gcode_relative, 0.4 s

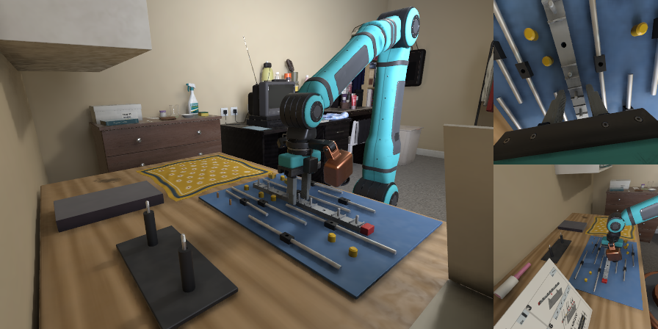R 529 -92 29, 1 0 -100, -97 25 -1, 39. Base. Camera 1112 200 303, -75 -60 -27, -62 79 -3

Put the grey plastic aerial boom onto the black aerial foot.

G91 G1 X-0.4 Y0.3 Z-2.0
